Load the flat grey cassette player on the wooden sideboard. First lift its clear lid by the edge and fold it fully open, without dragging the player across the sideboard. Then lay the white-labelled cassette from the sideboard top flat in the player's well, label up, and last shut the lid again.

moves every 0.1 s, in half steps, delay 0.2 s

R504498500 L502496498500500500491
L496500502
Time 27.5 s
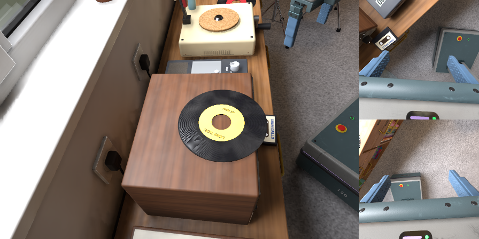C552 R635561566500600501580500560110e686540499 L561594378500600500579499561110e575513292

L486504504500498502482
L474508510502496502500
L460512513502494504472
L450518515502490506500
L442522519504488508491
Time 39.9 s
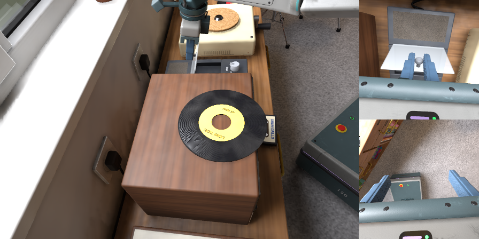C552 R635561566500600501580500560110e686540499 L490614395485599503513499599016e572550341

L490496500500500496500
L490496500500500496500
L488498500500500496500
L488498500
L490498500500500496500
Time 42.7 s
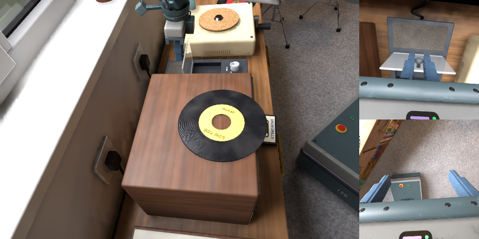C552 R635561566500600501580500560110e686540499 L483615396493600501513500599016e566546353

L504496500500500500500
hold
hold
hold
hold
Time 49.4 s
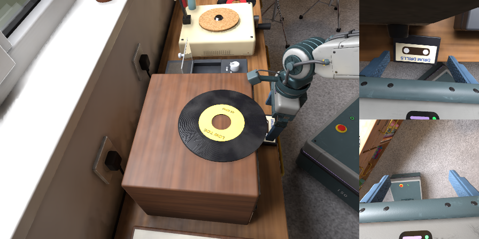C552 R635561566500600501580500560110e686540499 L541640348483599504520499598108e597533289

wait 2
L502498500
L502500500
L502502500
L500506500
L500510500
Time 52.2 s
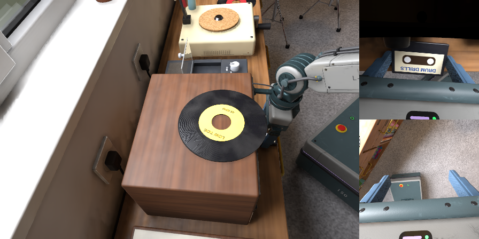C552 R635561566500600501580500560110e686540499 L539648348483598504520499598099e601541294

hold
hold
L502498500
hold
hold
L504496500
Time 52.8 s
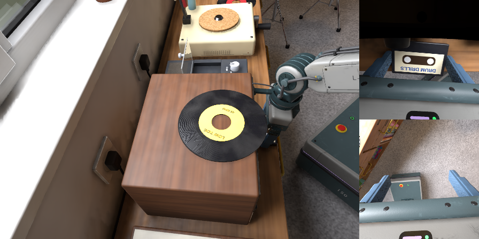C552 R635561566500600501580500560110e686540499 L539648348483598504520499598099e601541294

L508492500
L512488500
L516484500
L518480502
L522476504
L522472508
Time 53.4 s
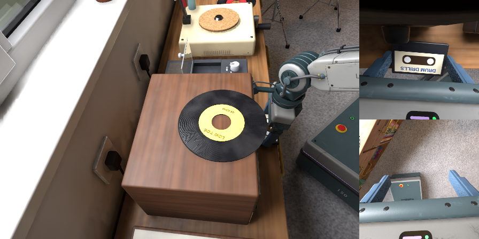C552 R635561566500600501580500560110e686540499 L541646348483598504520499598099e601540293

L522470512
L522466516
L520464520
L518462524
L514460532
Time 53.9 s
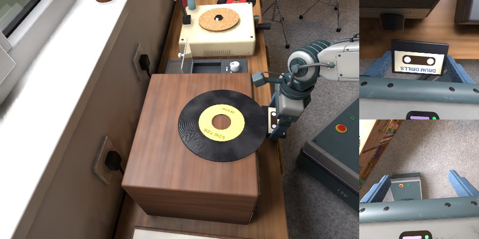C552 R635561566500600501580500560110e686540499 L545641351483598504520499598099e600536289

L511460538
L507462544500498500500
L505464546
L501466552500496500500
L497466554
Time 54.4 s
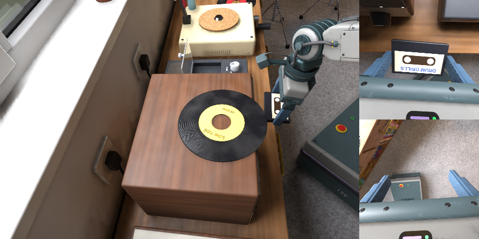C552 R635561566500600501580500560110e686540499 L546634358483598504519499598099e598535290

L491466558
L487468558500498500500
L481468558500496502500
L477470558
L471472556
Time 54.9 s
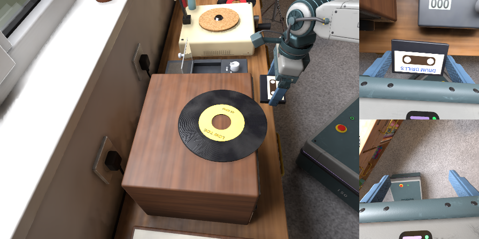C552 R635561566500600501580500560110e686540499 L544627371483598503517499599099e597541296

L467476555500498500500
L465480551500496500500
L461482549
L457486545
L451490541500498500500
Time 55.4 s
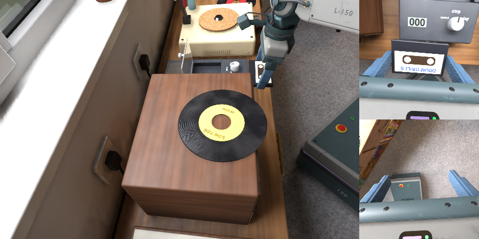C552 R635561566500600501580500560110e686540499 L537623381482598503515500599099e595548306

L447490535
L444492531500496500500
L442492527
L440492523
L438494519
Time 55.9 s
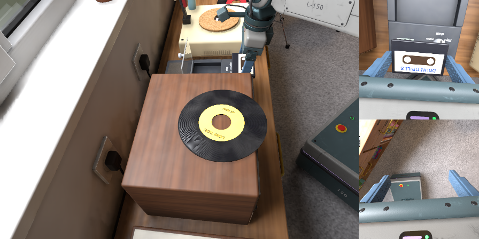C552 R635561566500600501580500560110e686540499 L524622389483598503513500599099e590553317

L438494517
L440496515
L442498511
L448502509
L454508507500500502500
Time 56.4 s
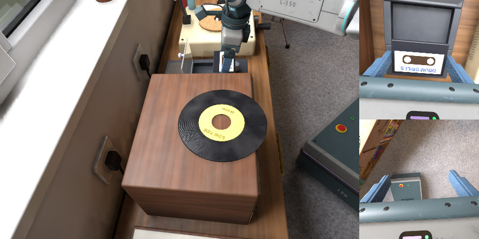C552 R635561566500600501580500560110e686540499 L512622392483599503513500599099e584554326

L462512507
L470518504
L478522502
L484524502
L488524500
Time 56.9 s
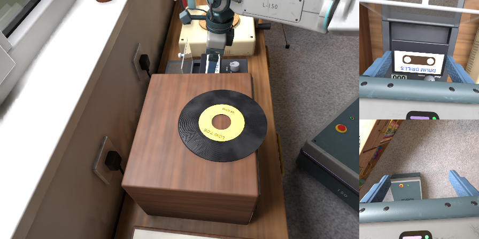C552 R635561566500600501580500560110e686540499 L504626393482598503513500599099e582555334

L490522502
L494520500
L496516500
L498510500
hold
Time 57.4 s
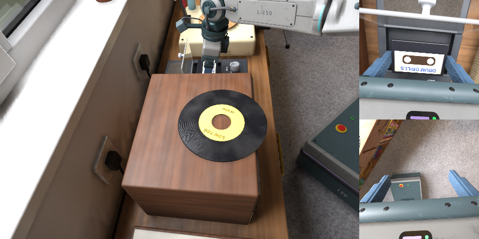C552 R635561566500600501580500560110e686540499 L502631394482598503513500599099e582557338

L502498500
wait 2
L502498500
L502500500
L502504500
L502506500
L502508500
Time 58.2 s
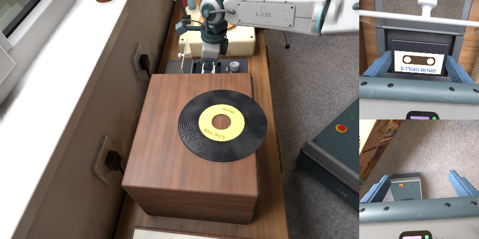C552 R635561566500600501580500560110e686540499 L501632394482598503513500599099e582557339

L502508500
L502508498
L502508498
L502508498
L502508498
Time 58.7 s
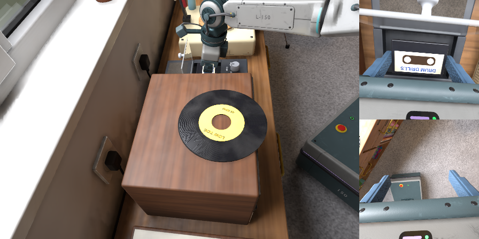C552 R635561566500600501580500560110e686540499 L501635394482598503513500599099e582558340

L502506500
L504506500
L504504502
L504502500
L502500500
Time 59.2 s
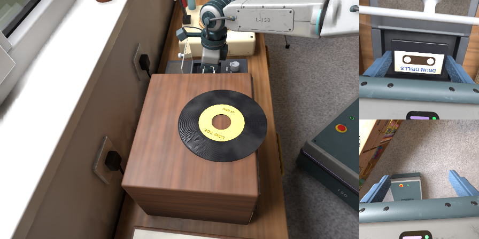C552 R635561566500600501580500560110e686540499 L501637394482598503513500599099e582558341

L502500500
hold
L502500500
hold
hold
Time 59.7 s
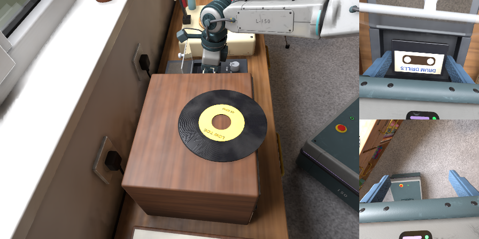C552 R635561566500600501580500560110e686540499 L501638394482598503513500599099e582558342

L504498500
hold
L504500500
hold
L502500500
hold
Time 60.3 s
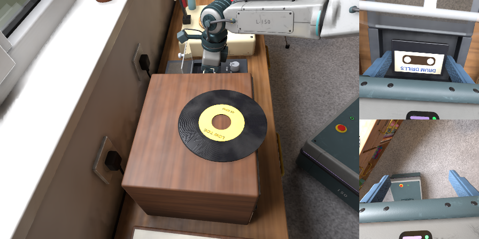C552 R635561566500600501580500560110e686540499 L502638394482598503513500599099e583558342

hold
L502496500
hold
hold
hold
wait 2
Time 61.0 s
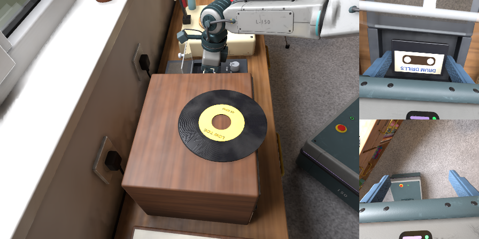C552 R635561566500600501580500560110e686540499 L502638394482598503513500599099e583558342

L502498498500500500514
L502498498500500500508
hold
hold
L502496500
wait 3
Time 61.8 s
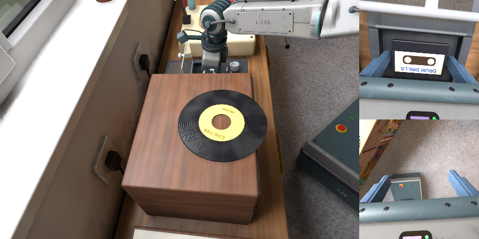C552 R635561566500600501580500560110e686540499 L501639394482598503513500599107e582558342

L504490500
L504484500
L506478498502500500500
L506472498
L506468498
L506462500500500500500
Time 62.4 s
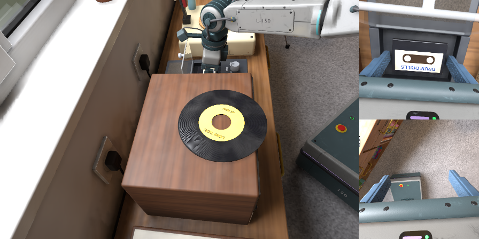C552 R635561566500600501580500560110e686540499 L502636394483598503513499599107e582558340

L506456500
L504452500500500500495
L502448500
L500446498
L498444498500500498500
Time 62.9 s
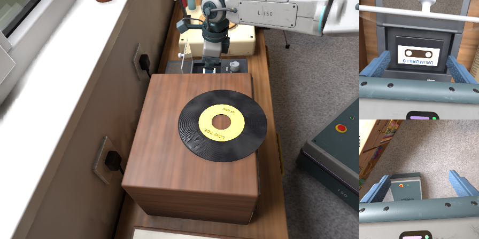C552 R635561566500600501580500560110e686540499 L503629394483598503513499599107e581556336

L498442500500500496495
L492442500498500494500
L490442502498500494495
L484442502500500494500
L478444502500500494495
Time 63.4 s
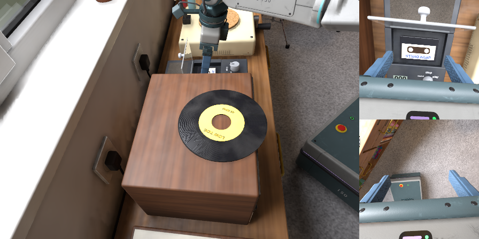C552 R635561566500600501580500560110e686540499 L501618394485599503513499599092e577552333

L474448504500500494500
L468454504498500494495
L462458505
L458466505500500494495
L456474505500500494500
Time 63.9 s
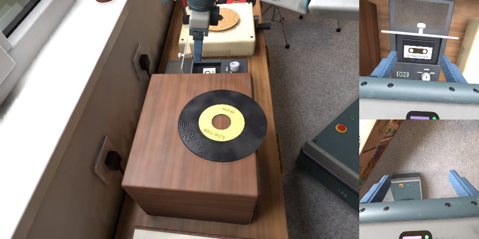C552 R635561566500600501580500560110e686540499 L495607395489599502513499599082e571547336

L456482505500500494495
L460494505
L466502505500500498495
L474512504
L482516502500500500495
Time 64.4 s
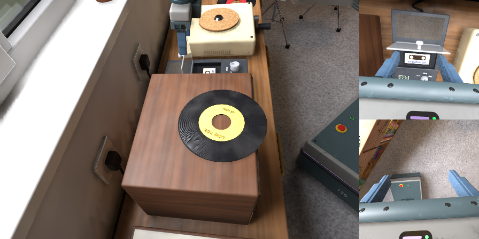C552 R635561566500600501580500560110e686540499 L486604396493600502513499599067e566545345

L490518500498500500500
L494514500498500500495
L498510500
L500502500500500500495
hold
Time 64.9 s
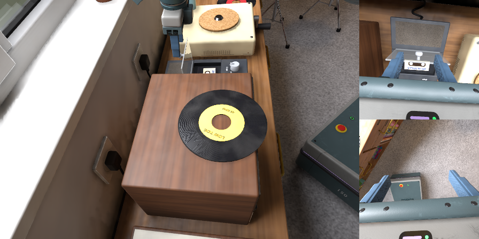C552 R635561566500600501580500560110e686540499 L483608396494600501513499599057e565545350

L502496500500500500495
hold
L502496500500500500495
hold
L502496498500500502495
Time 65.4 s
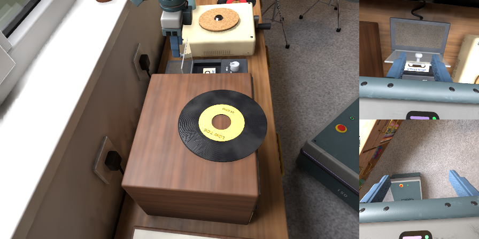C552 R635561566500600501580500560110e686540499 L482609396494600502513499599042e564545351

hold
L504496498500500500495
L504498500
L504500500500500500497
L504506500500500500496
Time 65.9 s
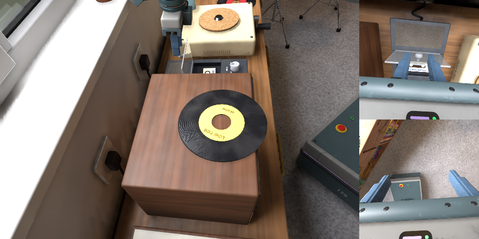C552 R635561566500600501580500560110e686540499 L482609396494600502513499599032e564545351

L502508498
L504510498
L502510498
L504512500
L504512500
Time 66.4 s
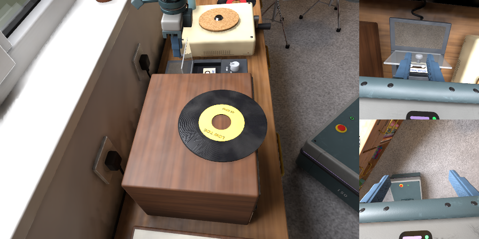C552 R635561566500600501580500560110e686540499 L482611396494600502513499599028e565545351

L504512500
L504510500
L504510500
L502510500
L502510498
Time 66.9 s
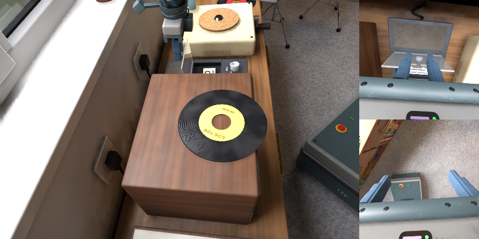C552 R635561566500600501580500560110e686540499 L483614396494600501513499599028e565546353

L502506498
hold
hold
hold
L504496500500500500497
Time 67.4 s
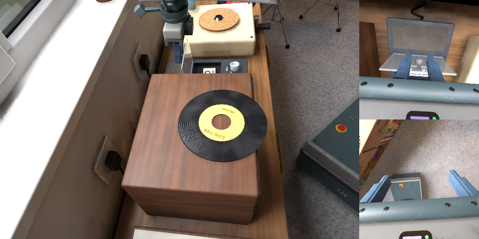C552 R635561566500600501580500560110e686540499 L482616396494600502513499599028e565546353

L504496500500500500496
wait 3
L502496498500500502497
hold
L502496498500500500497
hold
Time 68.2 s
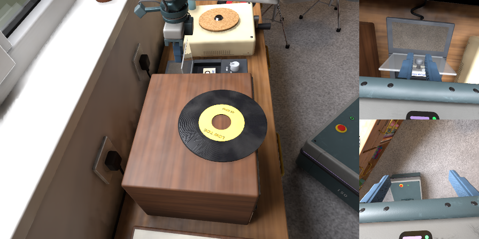C552 R635561566500600501580500560110e686540499 L482616396494600502513499599021e565546353

L504496500500500500497
hold
L504496498500500500497
hold
hold
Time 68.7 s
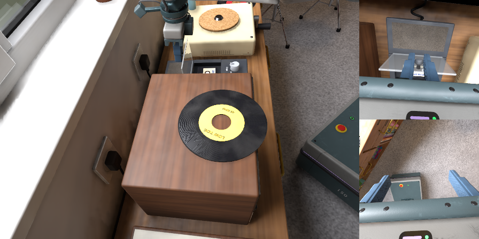C552 R635561566500600501580500560110e686540499 L483616396494600502513499599015e565546353

L502496500500500500496
L502496500500500500508
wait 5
L504496498
L506496498500500502500
L508496498
L512494498500500504500
L514494498
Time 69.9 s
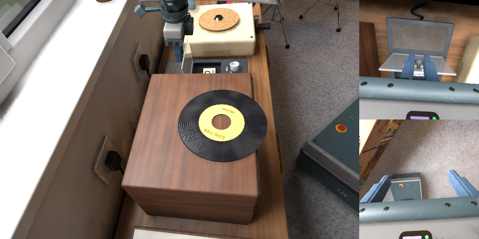C552 R635561566500600501580500560110e686540499 L483616396493600502513499599016e566546353

L516494498500500504500
L516494498500500504500
L518494498500500504500
L516494498500500504500
L516496498502500504500
